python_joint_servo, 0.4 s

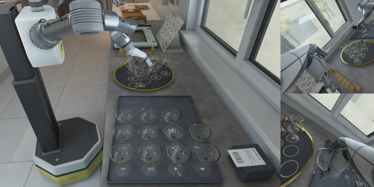R joints 105 84 -109 124 -117 65 -88, 533 -320 176, -1 0 -100, 93 -38 -1, 77, tips 11 5 134, 25 99 135, 7 98 135, -11 93 131. L joints 10 95 19 127 110 -54 3, 517 347 384, 23 -21 -95, -71 63 -31, 104, tips 9 10 133, 25 -112 135, 6 -113 135, -11 -113 131. Torso joints 683. Base. Camera 227 -1237 704, 26 77 -58, 95 -32 0
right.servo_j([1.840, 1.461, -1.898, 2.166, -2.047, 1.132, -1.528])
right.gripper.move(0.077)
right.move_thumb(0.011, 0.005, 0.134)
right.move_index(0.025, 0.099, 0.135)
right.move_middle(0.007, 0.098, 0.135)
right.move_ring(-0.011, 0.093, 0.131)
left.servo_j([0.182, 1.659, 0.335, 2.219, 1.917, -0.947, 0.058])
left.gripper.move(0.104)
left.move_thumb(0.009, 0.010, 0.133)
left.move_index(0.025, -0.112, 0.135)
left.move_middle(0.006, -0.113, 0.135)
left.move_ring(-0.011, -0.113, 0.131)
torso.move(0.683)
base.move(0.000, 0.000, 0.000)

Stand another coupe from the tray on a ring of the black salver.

right.servo_j([1.838, 1.254, -1.872, 2.046, -2.018, 1.152, -1.445])
right.gripper.move(0.062)
right.move_thumb(0.011, 0.018, 0.134)
right.move_index(0.024, 0.091, 0.136)
right.move_middle(0.007, 0.093, 0.135)
right.move_ring(-0.011, 0.092, 0.131)
left.servo_j([0.184, 1.660, 0.337, 2.217, 1.921, -0.950, 0.057])
left.move_middle(0.007, -0.113, 0.135)
torso.move(0.682)
